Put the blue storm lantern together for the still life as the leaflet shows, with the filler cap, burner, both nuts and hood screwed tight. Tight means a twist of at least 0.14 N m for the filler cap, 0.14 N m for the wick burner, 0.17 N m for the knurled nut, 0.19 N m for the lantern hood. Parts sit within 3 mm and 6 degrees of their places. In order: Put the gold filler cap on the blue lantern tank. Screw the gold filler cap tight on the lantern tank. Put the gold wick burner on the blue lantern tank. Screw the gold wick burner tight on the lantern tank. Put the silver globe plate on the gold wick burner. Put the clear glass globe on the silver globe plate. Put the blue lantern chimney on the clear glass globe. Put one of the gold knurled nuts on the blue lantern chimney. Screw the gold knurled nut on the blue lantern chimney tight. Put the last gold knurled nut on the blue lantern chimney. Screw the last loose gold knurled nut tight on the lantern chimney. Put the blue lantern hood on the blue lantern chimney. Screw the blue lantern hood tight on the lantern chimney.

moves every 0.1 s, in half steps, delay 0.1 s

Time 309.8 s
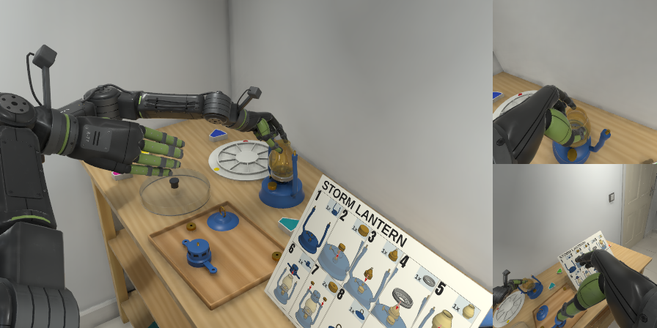C531 R452599440526560576595498469096t515488623i521606624m504606625r487607622l472604602e436599344 L516671561562575479468500405026t515480624i514424625m506455563r490457556l478458551e401637556

L503498500
L497498503
L495498503
L492496504
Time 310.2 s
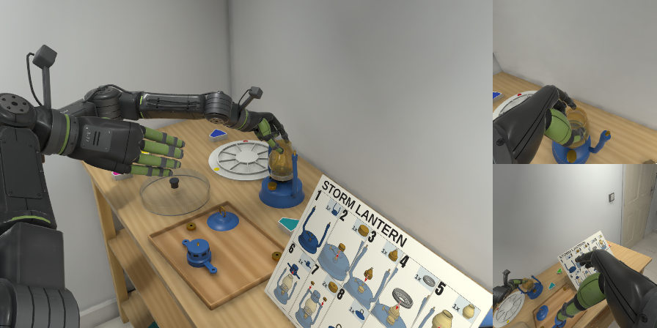C531 R452599440526560576595498469096t515488623i521606624m504606625r487607622l472604602e436599344 L517671562562575479468500405026t514480624i515424625m506455563r490457556l478458551e402638556

L490496500500500500500
L491498495
L494498492
L496498492
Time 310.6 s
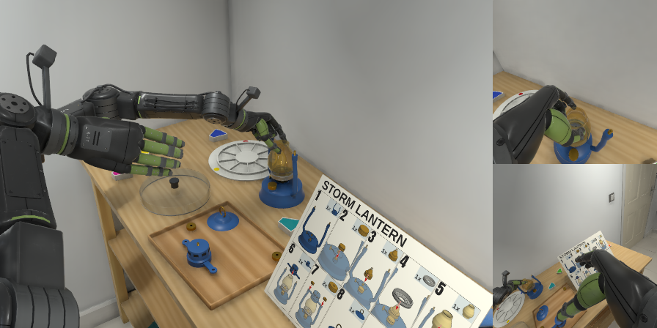C531 R452599440526560576595498469096t515488623i521606624m504606625r487607622l472604602e436599344 L515671562562575479468500405026t514480624i515424625m506455563r490457556l478458551e401638557

L498498490
L500498490
L504498493t502488498
L505498494
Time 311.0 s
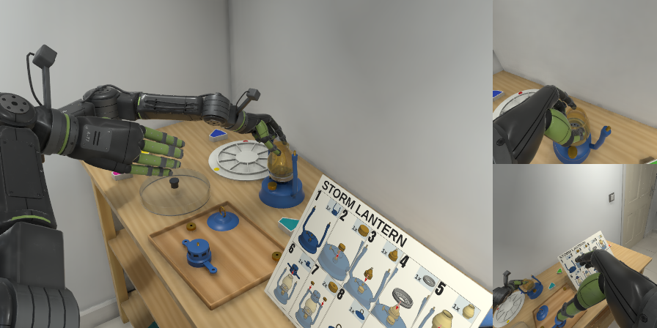C531 R452599440526560576595498469096t515488623i521606624m504606625r487607622l472604602e436599343 L516672560562575479468500405026t513480624i515424625m506455563r490457556l478458551e401638556

L505498497
L504498501
L503498503
L502500504
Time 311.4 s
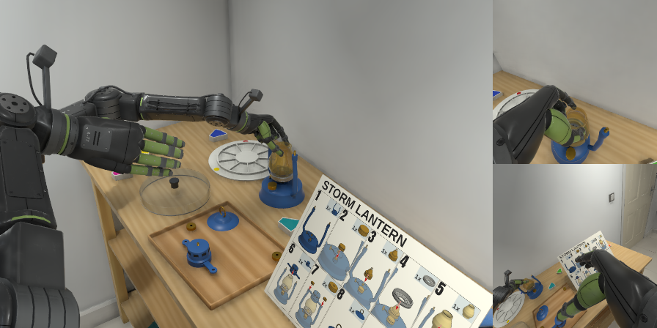C531 R452599440526560576595498469096t515488623i521606624m504606625r487607622l472604602e436599343 L517672561562575479468500405026t514480624i515424625m506455563r490457556l478458551e402638556

L496500502
L490500500
hold
L496498499
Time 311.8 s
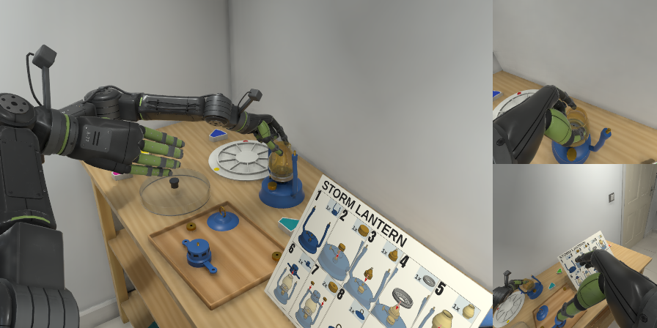C531 R452599440526560576595498469096t515488623i521606624m504606625r487607622l472604602e436599344 L516672561562575479468500405026t514480624i515424625m506455563r490457556l478458551e402638556

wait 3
L497500497t501493499i501507499
Lt500499500i500501500
Lt500502500i500498500
Lt500504500i500497500
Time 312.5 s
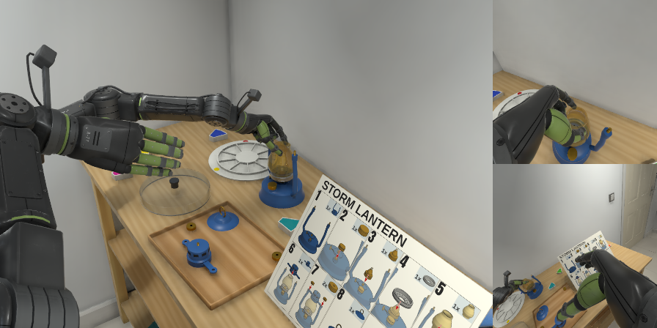C531 R452599440526560576595498469096t515488623i521606624m504606625r487607622l472604602e436599344 L516672561562575479468500405027t515481624i515423625m506455563r490457556l478458551e401638556

L500498497t500509500i500493500m500501502r500501501l500501501
Lt500510500i500491500m500501505r500502504
Lt500507500i500494500m500502507l500501504
Li500498500m500501507r500501507l501501503
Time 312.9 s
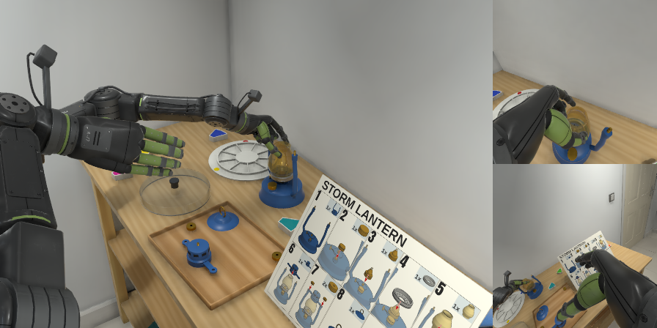C531 R452599440526560576595498469096t515488623i521606624m504606625r487607622l472604602e436599344 L516673561562575479468500405040t515490624i515415625m506456566r490459558l478459552e402638556

Lm500500506l501501506
Lr500500504
L498490499r500500502l500501504
L498476496m500500501r500500502l500500502
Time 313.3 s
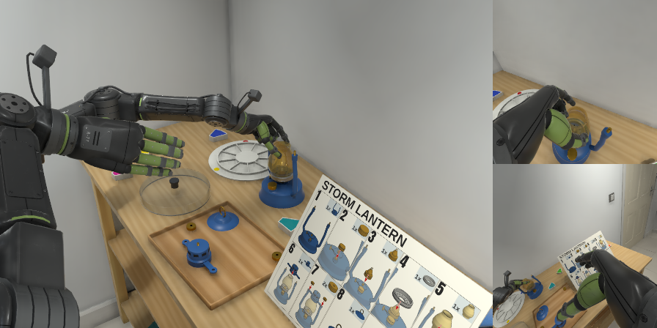C531 R452599440526560576595498469096t515488623i521606624m504606625r487607622l472604602e436599344 L516673561562575479468500405042t515492624i515414625m506457573r490459565l479461558e402638556

L495462493
L486456489
L470462483
L448476472
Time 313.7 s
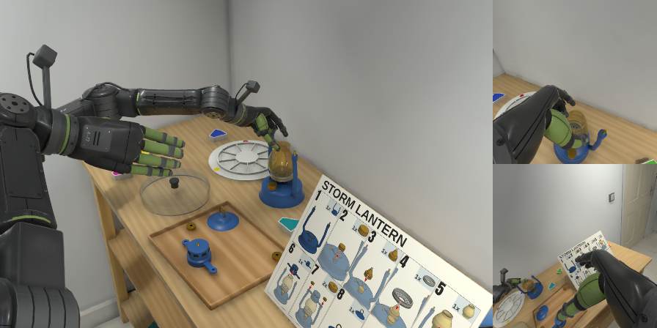C531 R452599440526560576595498469096t515488623i521606624m504606625r487607622l472604602e436599343 L513665559562575479468500405042t515492624i515414625m506457574r490459566l478461559e399636557

L430488463500502500500
L419496454500508500500
L421502448500518500500
L437512441500528500500
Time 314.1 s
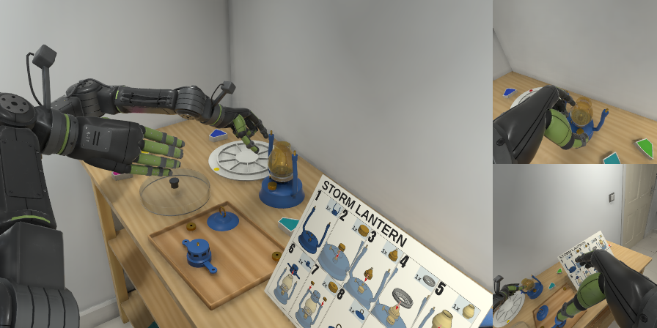C531 R452599440526560576595498469096t515488623i521606624m504606625r487607622l472604602e436599343 L497664550561575475462501407042t515492624i515414625m506457574r490459566l478461559e386636563

L450520438499534502500
L457526439499536502500
L459524440500536500500
L457526442500538500500
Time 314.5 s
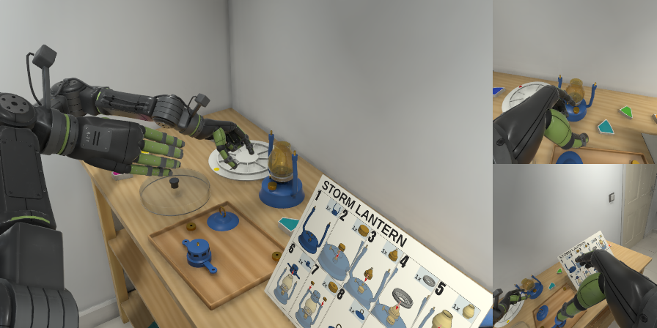C531 R452599440526560576595498469096t515488623i521606624m504606625r487607622l472604602e436599343 L488668538554575462443500418042t515492624i515414625m506457574r490459566l478461559e378636565

L459526446500536500500
L459530446499536502500
L461530444499536502500
L462526443498534499500
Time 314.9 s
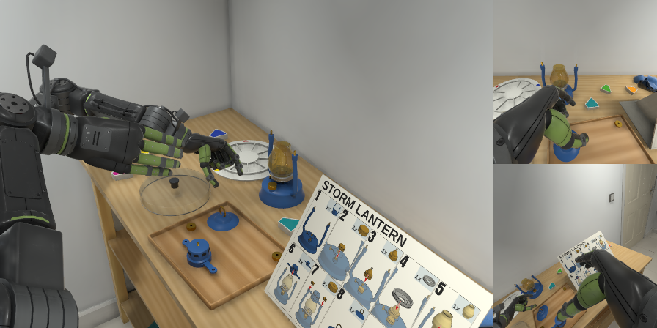C531 R452599440526560576595498469096t515488623i521606624m504606625r487607622l472604602e436599343 L479675526541575449423500437042t515492624i515414625m506457574r490459566l478461559e371636566

L463524444498532499500
L465518448500532500500
L467516455500530500500
L471514460500526500500
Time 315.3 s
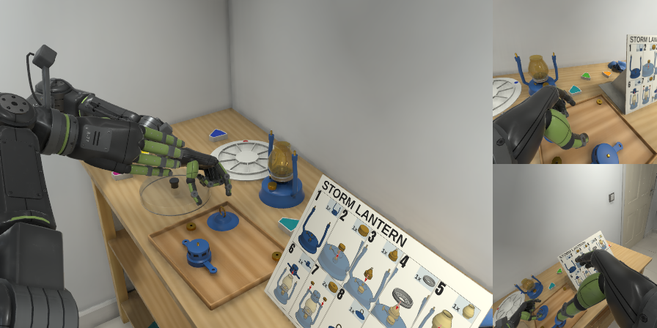C531 R452599440526560576595498469096t515488623i521606624m504606625r487607622l472604602e436599343 L471680514528575440410500457042t515492624i515414625m506457574r490459566l478461559e367636566

L474514463500522500500
L477514465500520500500
L477514468500518500500
L480512471500516500500
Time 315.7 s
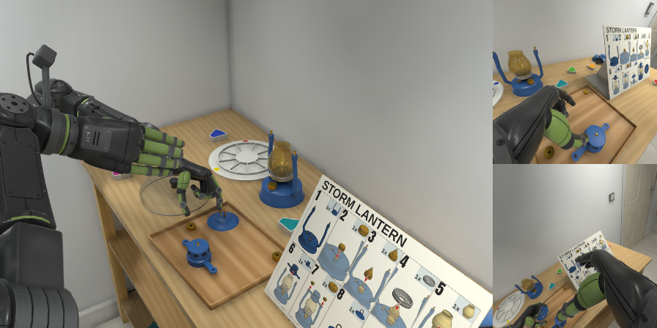C531 R452599440526560576595498469096t515488623i521606624m504606625r487607622l472604602e436599343 L465684507518575436404500473042t515492624i515414625m506457574r490459566l478461559e366636566

L483508476500514500500
L487506479500512500500
L490504484500508500500
hold
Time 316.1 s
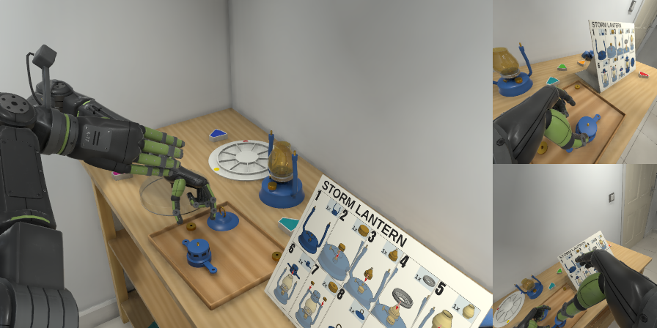C531 R452599440526560576595498469096t515488623i521606624m504606625r487607622l472604602e436599344 L462686502512575435402500482042t515492624i515414625m506457574r490459566l478461559e367637566

hold
hold
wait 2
L502516488t500503500i500496500
L503534477e524506499
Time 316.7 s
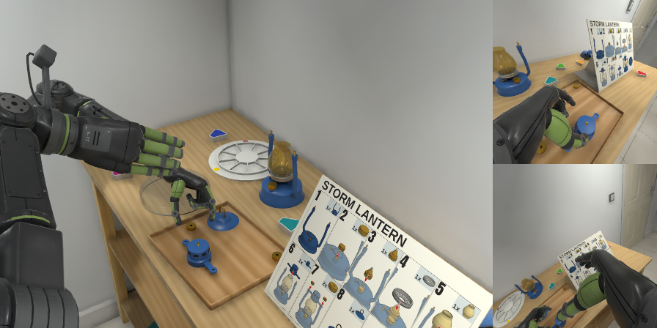C531 R452599440526560576595498469096t515488623i521606624m504606625r487607622l472604602e436599344 L461687501511575435401500483042t515492624i515414625m506457574r490459566l478461559e367637566

L500538474t500503500
L501534477
L499534479
L501532480
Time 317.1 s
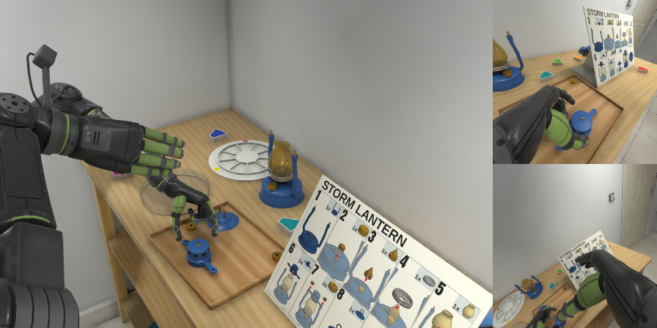C531 R452599440526560576595498469096t515488623i521606624m504606625r487607622l472604602e436599344 L462696496511575435401500483047t515495624i515411625m506457574r490459566l478461559e372639566

L501526483
L501518486
L500506490
L498500496
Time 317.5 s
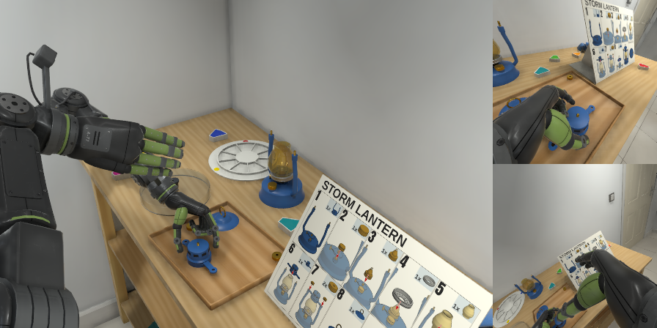C531 R452599440526560576595498469096t515488623i521606624m504606625r487607622l472604602e436599344 L463701493511575435401500483047t515495624i515411625m506457574r490459566l478461559e375642565

hold
hold
Lt500494500i500505500
hold
Li500505500
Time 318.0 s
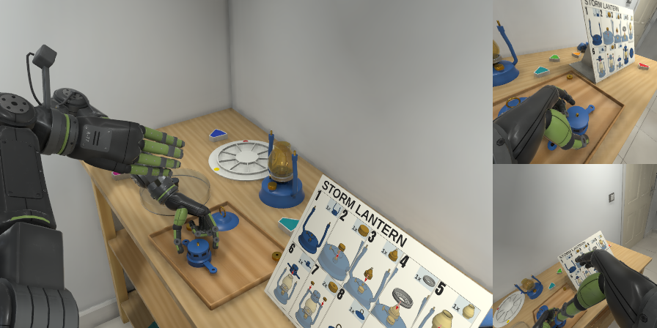C531 R452599440526560576595498469096t515488623i521606624m504606625r487607622l472604602e436599344 L462701493511575435401500483043t515493624i515413625m506457574r490459566l478461559e375643565

Lt500496500i500505500
Lt500496500i500505500
Li500505500
Lt500497500i500505500
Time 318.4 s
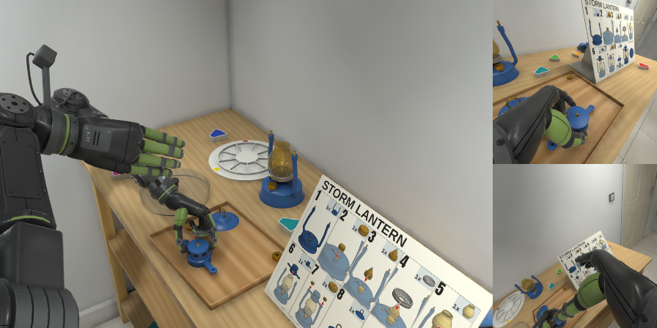C531 R452599440526560576595498469096t515488623i521606624m504606625r487607622l472604602e436599344 L462701493511575435401500483034t515487624i515420625m506457574r490459566l478461559e375643565

Lt500497500i500505500
Lt500496500i500505500
Lt500497500i500503500
Lt501491499i501509499m500500498r500500498l501500498
Lt501484498i501516497m500500497r500500497
Lt501483497i502517496m500500497l501500497
Lt501481497i502518496m500500497r500500497
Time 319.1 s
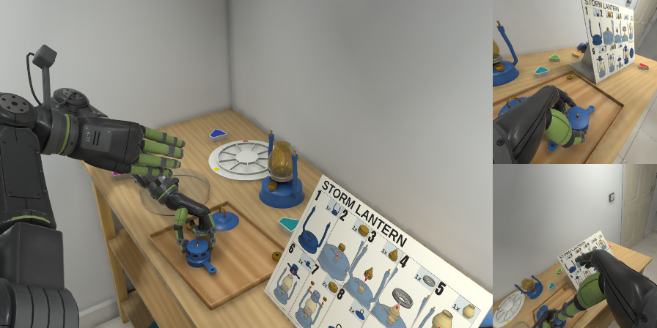C531 R452599440526560576595498469096t515488623i521606624m504606625r487607622l472604602e436599344 L462701493511575435401500483030t515485624i515424626m506457572r490459565l479461558e375643565

Lm500500497r500500497l500500498
Lm500500497r500500497l500500498
Lm500500497r500500497l500500498
L498496499
L498484499m500500497r500499497l500499498
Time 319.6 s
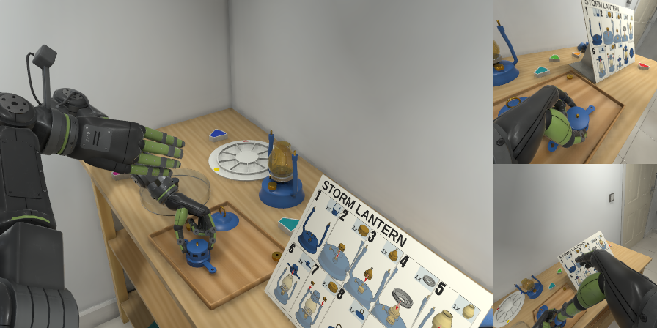C531 R452599440526560576595498469096t515488623i521606624m504606625r487607622l472604602e436599344 L462701493511575435401500483029t515485624i515424625m506456568r490460560l479460555e375643565

L499472502
L496464505
L495460509m500499498r499499498l500499498
L501452514500502500500
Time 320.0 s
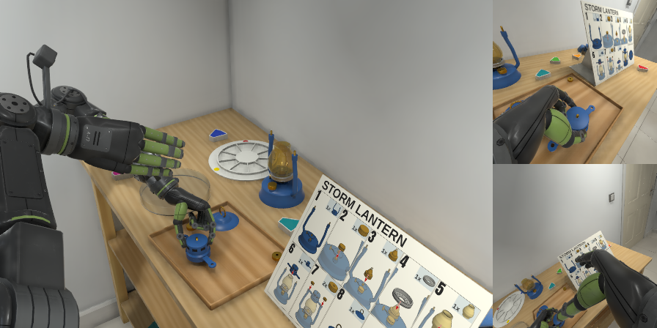C531 R452599440526560576595498469096t515488623i521606624m504606625r487607622l472604602e436599344 L462695494511575435401500483029t515485624i515424625m506456565r490459558l479459552e373640566

L513444519
L541442526500504500500
L567440529500504500500
L582438523500506500500
